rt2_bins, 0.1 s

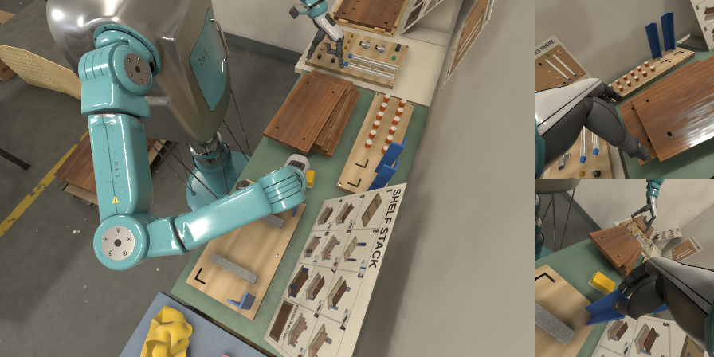R 390 -295 179, 2 0 -100, 27 96 1, 20, tips 15 30 124, 21 64 125, 4 64 125. L 452 183 160, -7 -23 -97, -95 32 -1, 71, tips 15 12 123, 15 -105 124, 6 -44 74. Base. Camera 404 -595 808, -12 44 -89, 99 14 -6

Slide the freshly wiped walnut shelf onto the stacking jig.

0 128 129 136 128 128 128 203 128 128 128 128 128 128 128 128 128 128 128 128 128 128 128 66 128 128 128 128 128 128 128 128 128 128 128 128
